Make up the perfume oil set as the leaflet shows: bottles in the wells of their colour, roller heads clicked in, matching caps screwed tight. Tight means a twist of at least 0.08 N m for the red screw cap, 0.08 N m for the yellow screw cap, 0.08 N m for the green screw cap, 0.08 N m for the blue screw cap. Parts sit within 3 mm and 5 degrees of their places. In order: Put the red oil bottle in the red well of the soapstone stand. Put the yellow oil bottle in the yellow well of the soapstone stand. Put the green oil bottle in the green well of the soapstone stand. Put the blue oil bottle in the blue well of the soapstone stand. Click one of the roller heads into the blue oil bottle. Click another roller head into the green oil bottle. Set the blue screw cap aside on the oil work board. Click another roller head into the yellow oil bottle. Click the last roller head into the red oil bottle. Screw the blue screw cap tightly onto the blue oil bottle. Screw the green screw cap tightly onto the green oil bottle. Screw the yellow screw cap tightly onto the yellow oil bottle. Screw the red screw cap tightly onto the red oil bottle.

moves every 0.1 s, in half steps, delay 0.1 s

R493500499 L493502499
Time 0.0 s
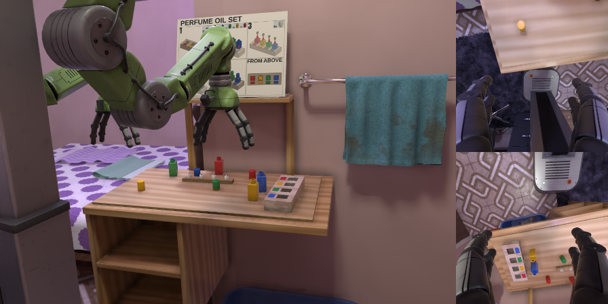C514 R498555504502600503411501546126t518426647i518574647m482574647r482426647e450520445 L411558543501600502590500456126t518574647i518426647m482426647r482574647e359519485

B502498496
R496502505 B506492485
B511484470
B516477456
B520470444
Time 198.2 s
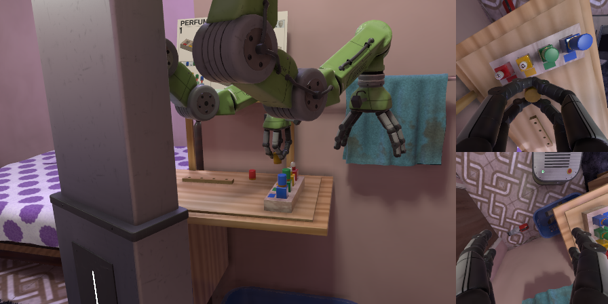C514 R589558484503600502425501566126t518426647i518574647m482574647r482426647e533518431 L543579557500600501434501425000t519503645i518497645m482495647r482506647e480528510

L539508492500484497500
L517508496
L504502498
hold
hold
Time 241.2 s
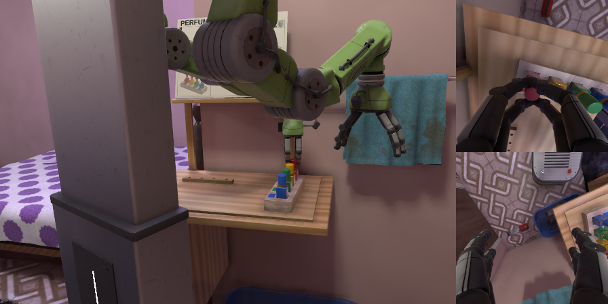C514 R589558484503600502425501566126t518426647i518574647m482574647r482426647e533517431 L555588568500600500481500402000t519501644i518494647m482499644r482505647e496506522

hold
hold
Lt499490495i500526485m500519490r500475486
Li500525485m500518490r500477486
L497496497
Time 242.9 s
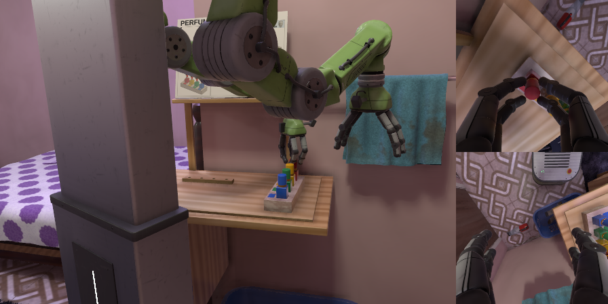C514 R589558484503600502425501566126t518426647i518574647m482574647r482426647e533517431 L555587568500600500554500416023t518519647i518480646m482480646r482519646e495509522

L497498500500392500500i500502500m500503500
L498498499500392500500i500503500
L498498499500392500500
L497498497500392500500
L496498499500392500500
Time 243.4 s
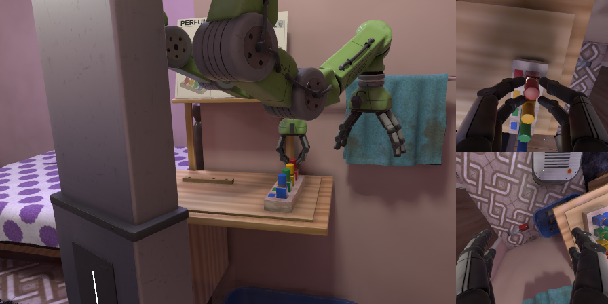C514 R589558484503600502425501566126t518426647i518574647m482574647r482426647e533517431 L555587568500600500600500497021t518519646i518482647m482482647r482519646e495511521

L497498500500392500500
L498498499500394500500
L498498499500394500500
L497498497500392500500
L497498497500392500500
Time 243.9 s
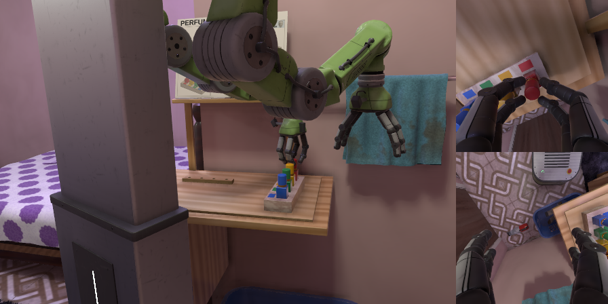C514 R589558484503600502425501566126t518426647i518574647m482574647r482426647e533517431 L555587568500600499567500574021t518519646i518482647m482482647r482519646e494512521

L497500497500392500500
L497498500500392500500
L497498500500392500500
L498498499500394500500
L498498499500392500500
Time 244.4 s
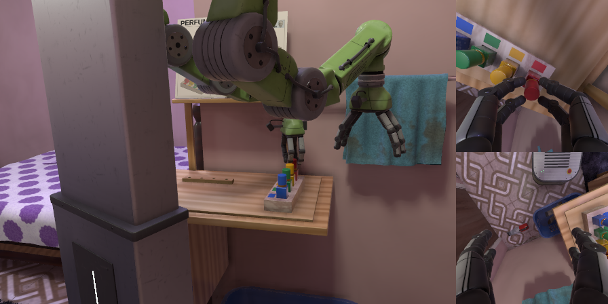C514 R589558484503600502425501566126t518426647i518574647m482574647r482426647e533517431 L555587568500600500468500595021t518519646i518482647m482482647r482519646e494513521

L498498499500392500500
L498498499498392499500
L497498497498392499500
L496498499500392500500
L496498499500400500500t500498500i500503500m500503500r500498500
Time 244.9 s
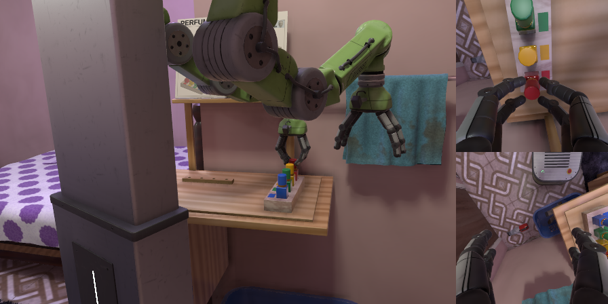C514 R589558484503600502425501566126t518426647i518574647m482574647r482426647e533517431 L555587568501600500407501536021t518519646i518482647m482482647r482519646e494514521

L498498499500436500500t500496500i500505500m500505500r500496500
Lt500496500i500505500m500505500
L500498497t500496500i500505500m500505500r500496500
L498498496500504500500t500496500i500505500m500505500r500496500
Lt500496500i500505500m500505500r500496500
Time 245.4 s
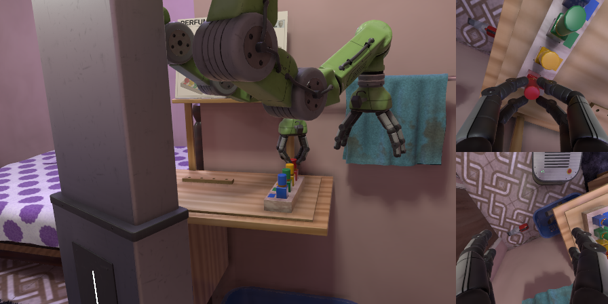C514 R589558484503600502425501566126t518426647i518574647m482574647r482426647e533517431 L555587568500600500401500490010t518513646i518488647m482488647r482514646e495514521

L497500497500510500500t500496500i500505500m500505500r500496500
L497500497501546498500t500496500i500505500m500506500r500496500
L497500497501584498500t500496500i500505499r500496500
L496500499500604500500t500496500r500501500
L496500499500608500500t500496498i500508496m500508496r500493497
